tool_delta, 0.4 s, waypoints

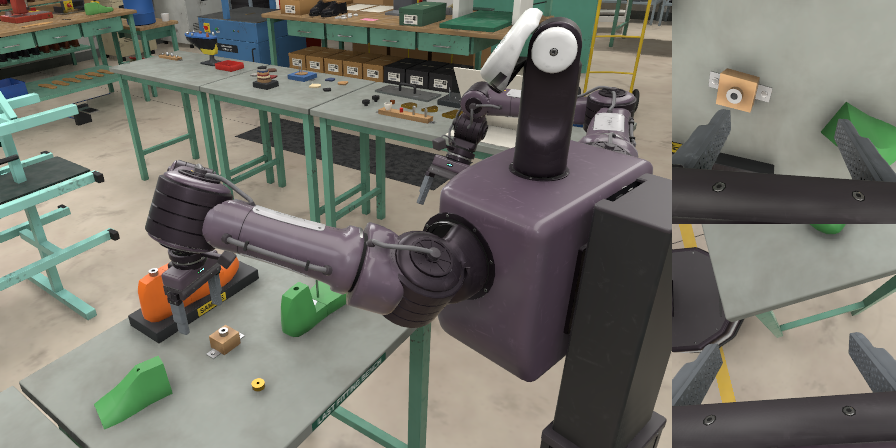R 228 662 1265, -38 87 -32, -64 0 77, 110. L -299 683 898, 0 100 0, -47 0 -89, 90. Base. Camera 820, -2 48 88, 100 5 0

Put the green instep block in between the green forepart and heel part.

R500500500500500499500 L471551500500500592500 B500499500
